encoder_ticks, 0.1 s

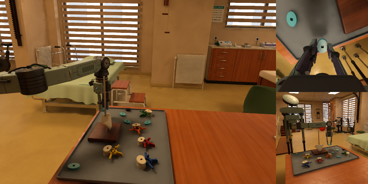R joints -15 95 -90 63 -86 92 -89, 673 472 77, 0 0 -100, -23 -97 0, 27. Torso joints 618. Base. Camera 1129 -435 501, -26 91 -32, 96 28 2
1878,3126,1026,2764,1071,3095,1037,27,618,0,0,2048

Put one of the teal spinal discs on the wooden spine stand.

1874,3156,1040,2749,1090,3126,1108,26,618,0,0,2048
